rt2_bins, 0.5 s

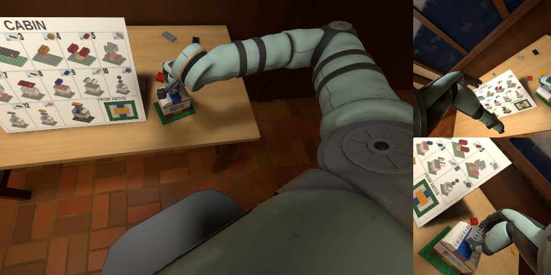R 510 -167 831, 9 2 -100, 99 -4 9, 27, tips 13 20 104, 18 59 105, 3 59 105. L 468 3 1178, 0 0 -100, -100 0 0, 81, tips 13 10 103, 18 -89 104, 3 -90 105. Base. Head -30 55. Camera 160 -37 1271, 31 -29 -91, -49 -87 11

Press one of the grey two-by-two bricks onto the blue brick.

0 129 128 121 127 129 128 217 128 128 128 128 128 128 128 128 128 128 128 128 128 128 128 0 128 128 128 128 128 128 128 128 128 128 128 128 128 128
